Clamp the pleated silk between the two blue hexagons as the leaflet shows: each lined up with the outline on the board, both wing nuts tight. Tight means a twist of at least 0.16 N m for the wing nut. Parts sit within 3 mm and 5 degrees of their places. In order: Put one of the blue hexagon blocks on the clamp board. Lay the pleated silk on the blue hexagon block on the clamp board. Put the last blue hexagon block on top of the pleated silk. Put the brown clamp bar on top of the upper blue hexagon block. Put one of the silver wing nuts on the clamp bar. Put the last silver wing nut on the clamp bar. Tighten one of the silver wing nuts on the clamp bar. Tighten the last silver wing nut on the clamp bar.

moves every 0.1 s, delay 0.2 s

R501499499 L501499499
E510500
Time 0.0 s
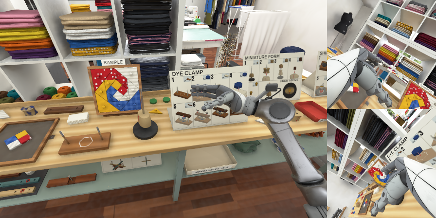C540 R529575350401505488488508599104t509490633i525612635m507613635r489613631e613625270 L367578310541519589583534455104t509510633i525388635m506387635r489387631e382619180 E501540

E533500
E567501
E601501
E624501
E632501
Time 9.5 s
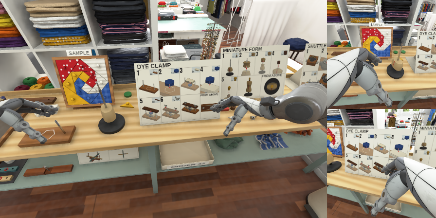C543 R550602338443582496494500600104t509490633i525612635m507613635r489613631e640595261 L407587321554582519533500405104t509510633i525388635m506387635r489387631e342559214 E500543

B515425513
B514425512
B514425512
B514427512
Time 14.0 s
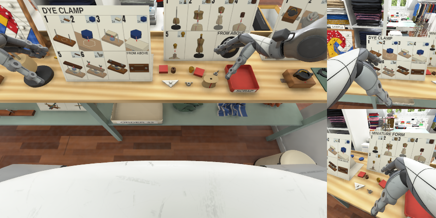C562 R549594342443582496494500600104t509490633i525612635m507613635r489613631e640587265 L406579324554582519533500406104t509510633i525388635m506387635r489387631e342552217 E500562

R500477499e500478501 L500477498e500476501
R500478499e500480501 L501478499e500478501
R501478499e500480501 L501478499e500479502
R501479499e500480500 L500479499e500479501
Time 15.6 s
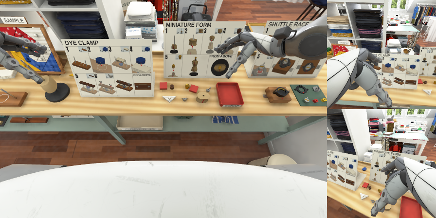C562 R549593342443582496494500600104t509490633i525612635m507613635r489613631e640586265 L406578325554582519533500406104t509510633i525388635m506387635r489387631e342552217 E500562

hold
L500499499
hold
hold
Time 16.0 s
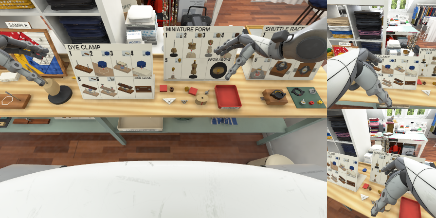C562 R549595342443582496494500600104t509490633i525612635m507613635r489613631e640587264 L406580324554582519533500406104t509510633i525388635m506387635r489387631e342552217 E500562

hold
B502499495
B506496486
B511492474
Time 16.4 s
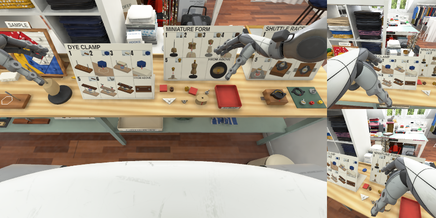C562 R549595342443582496494500600104t509490633i525612635m507613635r489613631e640587264 L406580324554582519533500406104t509510633i525388635m506387635r489387631e342552217 E500562

B516489462
B520486451
B524482441
B527479433
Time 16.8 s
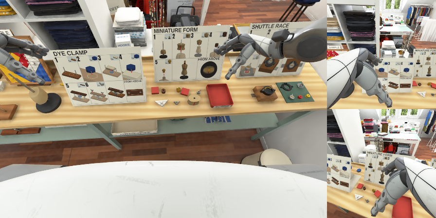C562 R550595342443582496494500600104t509490633i525612635m507613635r489613631e639587267 L407580325554582519533500406104t509510633i525388635m506387635r489387631e342552214 E500562

B530478426
B531476421
B532475418
B533474417
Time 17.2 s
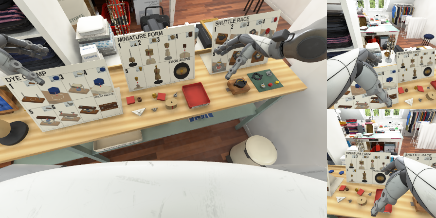C562 R550595342443582496494500600104t509490633i525612635m507613635r489613631e640587264 L406580324554582519533500406104t509510633i525388635m506387635r489387631e342552217 E500562

B533475418
R501499498 B532476420
B529478426
B527480433
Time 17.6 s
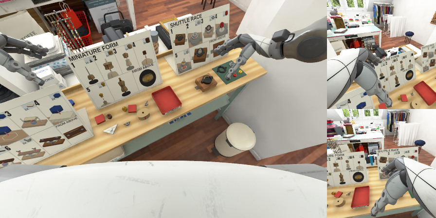C562 R549595342443582496494500600104t509490633i525612635m507613635r489613631e640587264 L406580324554582519533500406104t509510633i525388635m506387635r489387631e342552216 E500562

B524482440
B520485450
B516489462
B511492473
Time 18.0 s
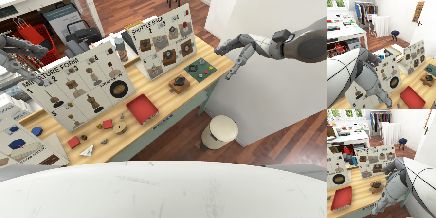C562 R549595341442582496494500600104t509490633i525612635m507613635r489613631e640587263 L406579324554582519533500406104t509510633i525388635m506387635r489387631e342552216 E500562

B506496485
hold
hold
hold
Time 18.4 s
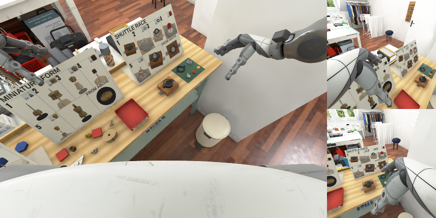C562 R549595341442582496494500600104t509490633i525612635m507613635r489613631e639587263 L406579324554582519533500406104t509510633i525388635m506387635r489387631e341552216 E500562

hold
hold
hold
hold
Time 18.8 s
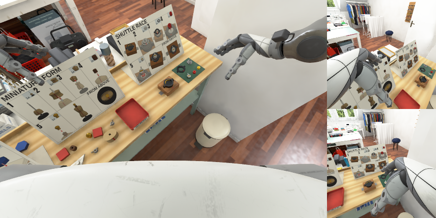C562 R549595342443582496494500600104t509490633i525612635m507613635r489613631e640587265 L406580324554582519533500406104t509510633i525388635m506387635r489387631e342552217 E500562

hold
hold
hold
hold
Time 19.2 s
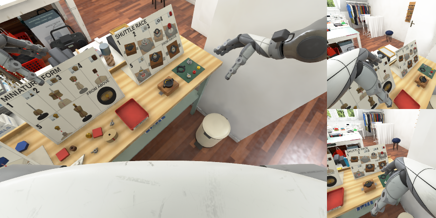C562 R549595342443582496494500600104t509490633i525612635m507613635r489613631e640587264 L406579324554582519533500406104t509510633i525388635m506387635r489387631e342552217 E500562

Li498500500m499509500r500503500
Li496500500m499532493r499526500
Li493500500m499556471r499558481
Li494500500m501550453r500562454
Li496500500m502529455r501537446
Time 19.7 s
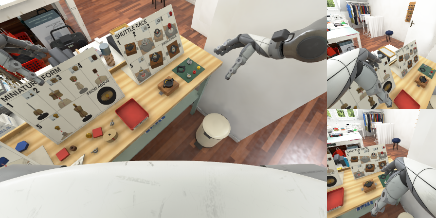C562 R549595342443582496494500600104t509490633i525612635m507613635r489613631e640587264 L406580324554582519533500406100t509510633i523387635m506401634r488395632e342552217 E500562

Lr502512465
hold
Lr501501493
L498500498t500498501i499500500
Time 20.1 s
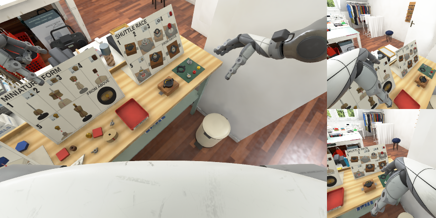C562 R549595342443582496494500600104t509490633i525612635m507613635r489613631e640587265 L406580324554582519533500406074t509510633i517389635m506452583r489456578e342552217 E500562

L487503495501498501500
L474507492503495502500t501496501i500502501
L461507490505490504500t500496501i500505501m500500499
L454506490507486505500t500486503i501515503m500500496r500499498
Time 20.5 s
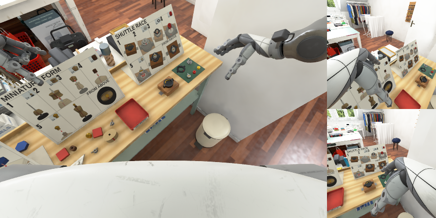C562 R549595342443582496494500600104t509490633i525612635m507613635r489613631e640587264 L404580324554582520534501406072t509509633i516390635m506453581r490457571e342554215 E500562

L451506491507483505500t500501500i500501500m500500499r500499500e512522465
L451506491507483505500t500501499i500500499r500500501e514520470
L451507491507482504500e515519473
L451509490506481503500t500500499i500501499m500500501
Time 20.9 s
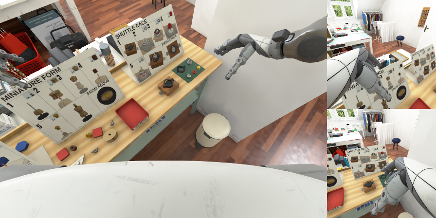C562 R549595342443582496494500600104t509490633i525612635m507613635r489613631e640587265 L384583321543582538552512415061t510502635i516398637m506453579r490456570e349567199 E500562

L451511488505481502500t501498499
L451512486504481502500t501497500i500503500
L451516484502480500500t501496500
L451518482501480499500t501495500i500504500
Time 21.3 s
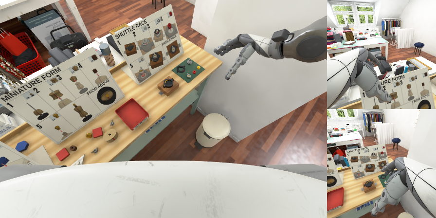C562 R549595342443582496494500600104t509490633i525612635m507613635r489613631e640587265 L365587318530580552569519430061t510503634i516398635m506453580r490457571e353573191 E500562

L453521481499481498500
L455523480497481497500t500495500i500506500r500500499
L456525479495481496500t501482500i501520500m500500497r500500497
L458526479493482496500t501498500i500502500m500501500r499500500
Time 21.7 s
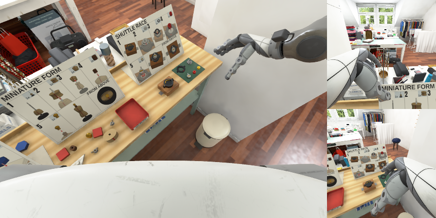C562 R549595342443582496494500600104t509490633i525612635m507613635r489613631e640587265 L342596311515579559587518454053t511497634i516402635m506453580r490457571e360582184 E500562

L461527478491483496500t500499500i500499500m500500501r500500501
L464528478489484495500t499503500i499495500
L468529479488485495500t500501500i500498500
L471529479487485495500i499500500
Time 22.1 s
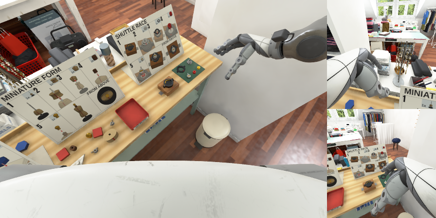C562 R549595342443582496494500600104t509490633i525612635m507613635r489613631e640587265 L327606303507583555596510472043t512490634i517409636m506453580r489457571e361583183 E500562

L473528480486486496500t500499500i500501500
L476528481485487496500t500492500i500509500m500500498r500500499
L478528482484488497500t500499500i500501500m500501500r499500500e488494518
L481528482484489497500t500495500i501506500m500501500
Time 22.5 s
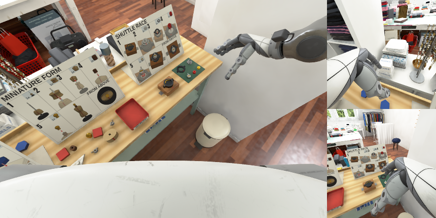C562 R549595342443582496494500600104t509490633i525612635m507613635r489613631e640587265 L314618294504591541600499491044t512491634i516408636m506453580r490457571e358580186 E500562

L483528483483490497500t500503500i500496500m500500501r500500501
L485528484483490497500
L486529484483490498500
L487530484482491498500
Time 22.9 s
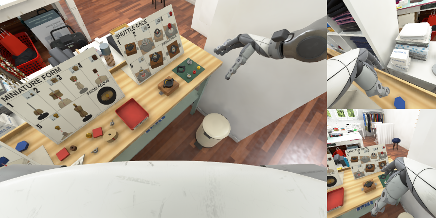C562 R549595342443582496494500600104t509490633i525612635m507613635r489613631e640587265 L306631287504598521600494508037t513486634i517414636m506453580r489457571e354577193 E500562

L489531485482492499500e491504530
L490532486483492499500e493508531
L492535486483493500500e496512529
L493535486485494500500e495508530
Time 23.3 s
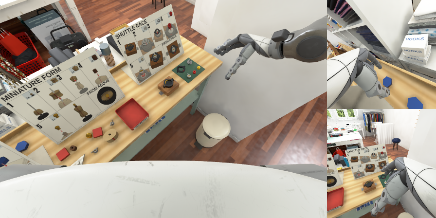C562 R549595342443582496494500600104t509490633i525612635m507613635r489613631e640587265 L300644279506600497597494522042t512489634i516410636m506453580r489457572e349576204 E500562

L495530489490496500500e496504523
L497521492495497500500e498503514
L499510495498499501500
hold
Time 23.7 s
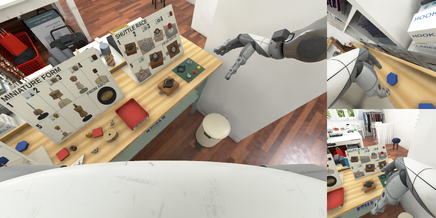C562 R549595342443582496494500600104t509490633i525612635m507613635r489613631e640587264 L297659273509597477595499532042t512489634i516410636m506453580r489457572e347580216 E500562

hold
hold
hold
Le494485507
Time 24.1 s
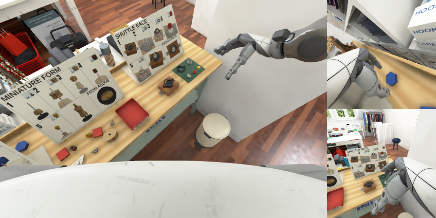C562 R549594342443582496494500600104t509490633i525612635m507613635r489613631e640587265 L296661272508597476595500532042t512489634i516410636m506453580r489457572e347580217 E500562

Le490471511
L501498499e488464517
Le490466518
Le492468519
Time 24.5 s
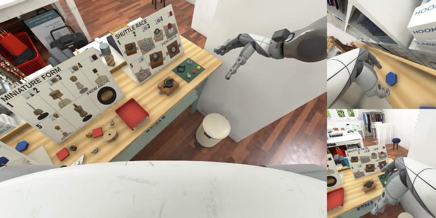C562 R549595342443582496494500600104t509490633i525612635m507613635r489613631e640587265 L297661272508597475595501532042t512489634i516410636m506453580r489457572e345575219 E500562

Le494471519
Le495473522
Le497475520
Le498480519
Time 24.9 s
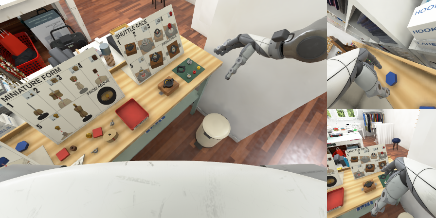C562 R549595342443582496494500600104t509490633i525612635m507613635r489613631e640587265 L297661272508597475595501532042t512489634i516410636m506453580r489457572e341559228 E500562

Le499485515
L501499498
hold
hold
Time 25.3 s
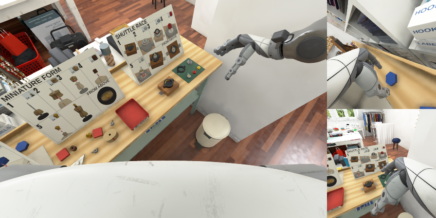C562 R549595342443582496494500600104t509490633i525612635m507613635r489613631e640587264 L297661272508597476595501532042t512489634i516410636m506453580r489457572e341553233 E500562

hold
L497511494500499499500
L493523489
L492531486
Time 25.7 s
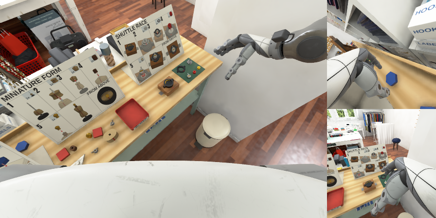C562 R549595342443582496494500600104t509490633i525612635m507613635r489613631e640587264 L297661272508597476595500532042t512489634i516410636m506453580r489457572e341552234 E500562

L493531487
L496527489500499501500
L500520493
L502510496
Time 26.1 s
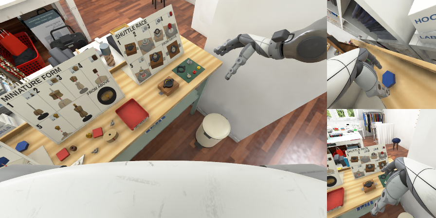C562 R549595342443582496494500600104t509490633i525612635m507613635r489613631e640587264 L294673268510596475594499533042t512489634i516410636m506453580r489457572e342562233 E500562

L502503498
hold
hold
Lt501496500i500504500
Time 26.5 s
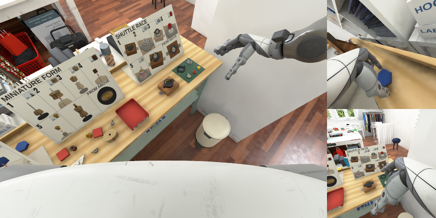C562 R549595342443582496494500600104t509490633i525612635m507613635r489613631e640587264 L293678266509596475594500534042t512489634i516410636m506453580r489457572e342567233 E500562

Lt501493500i500508500
Lt502490500i500511500
Lt501491500i500511500
Lt501493500i500506500
Lt499504499
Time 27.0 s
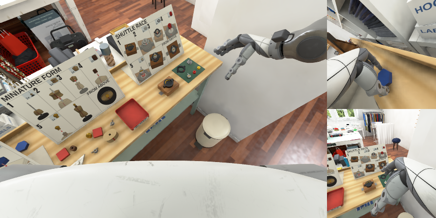C562 R549595342443582496494500600104t509490633i525612635m507613635r489613631e640587264 L293678266509597475594500534030t513481634i516417636m506453580r489457572e342567233 E500562

Lt500500499i501507499m500500499r500500499
Lt500494499i501511498m500500496r500500497
Lt500491499i501511498
Lt501489499i501511498m500500497r500500497
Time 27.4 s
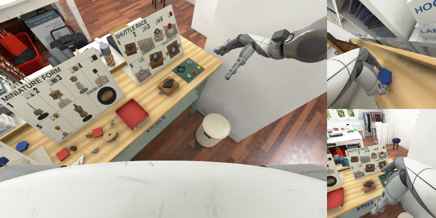C562 R549595342443582496494500600104t509490633i525612635m507613635r489613631e640587264 L293678266509597475594500534029t513482634i516420636m506453580r489457571e342567233 E500562

Lt501489499i501511498m500500497r500500497
Lt500489499m500500497r500500497
Lt500490499m500500497r500500497
Lt500490498m500500497r500499497
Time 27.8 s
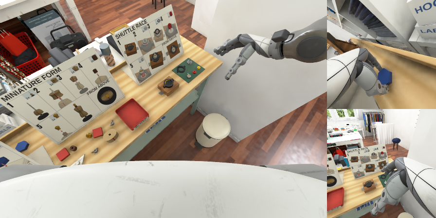C562 R549595342443582496494500600104t509490633i525612635m507613635r489613631e640587264 L293678266509597475594500534027t513481634i516422635m507453575r489457567e342567233 E500562

L501497499t500490498m500500497r500499497
L500485499t500490498m500500497r500499497
L500471500t500490499m500499497
L501456504500499500500t500490499r500499498
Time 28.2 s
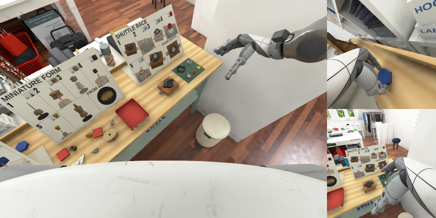C562 R549595342443582496494500600104t509490633i525612635m507613635r489613631e640587264 L293678266509597475594500534027t513481634i516422635m507453571r489456563e342567233 E500562

L501448508500498499500t500490499m500499498
L501444515500497499500t500489498r500498499
L503445520500496499500t500489498
L504447525500496500500t500489498
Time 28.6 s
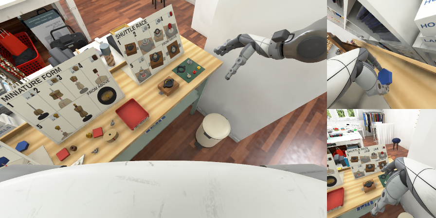C562 R549595342443582496494500600104t509490633i525612635m507613635r489613631e640587264 L293663268509597476594500535028t513481634i516422635m507452568r489455561e341553233 E500562

L506449530500497500500t500490499
L509452532t500490499
L511454534t500490499
L514456536500501499500t500489498
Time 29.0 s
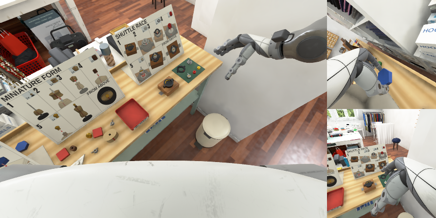C562 R549595342443582496494500600104t509490633i525612635m507613635r489613631e640587264 L294642278510597477592500540028t513481634i516422635m507452567r489453560e342539237 E500562

L517459537500503499500t500489498
L521461537500505500500t500489498
L524463537500507500500t500490499
L527465537500510500500t500490499
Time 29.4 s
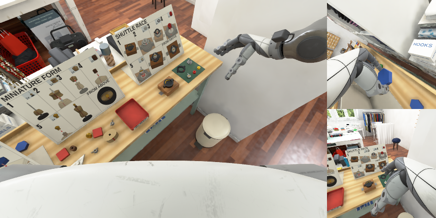C562 R549595342443582496494500600104t509490633i525612635m507613635r489613631e640587264 L300624293510597477592499538028t513481634i516422635m507452567r489453560e342534241 E500562

L530467537500512500500t500490499
L533469536500514500500t500489498
L536471534500516500500t500489498
L538473532500518500500t500489498
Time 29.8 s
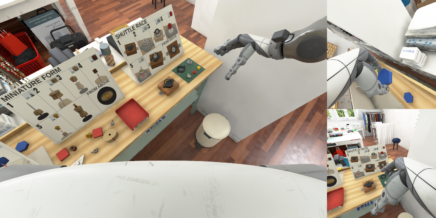C562 R549595342443582496494500600104t509490633i525612635m507613635r489613631e640587264 L310610309507597475597500526028t513481634i516422635m507452567r489453560e343534245 E500562

L540475530500519499500t500490499
L540478528500519499500t500490499
L540481525500519500500t500490499
L540483523500520500500t500489498
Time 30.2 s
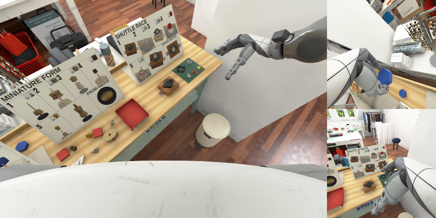C562 R549595342443582496494500600104t509490633i525612635m507613635r489613631e640587264 L327598324500597474600500498028t513481634i516422635m507452567r489453560e343537250 E500562

L540484521500520499500t500489498
L540486519500520499500t500489498
L540487517501519500500t500490499
L540489516501519500500t500490499e502513515
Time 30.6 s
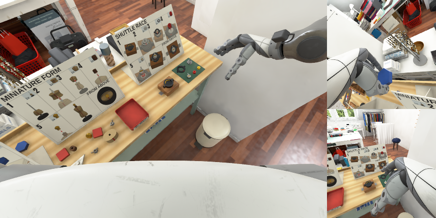C562 R549595342443582496494500600104t509490633i525612635m507613635r489613631e640587264 L340592333493596475596500474028t513481634i516422635m507452567r489453560e343538254 E500562

L540490515500520499500t500490499
L540491514500520499500t500489498
L540491513500519499500t500489498
L541493512500519499500t500489498
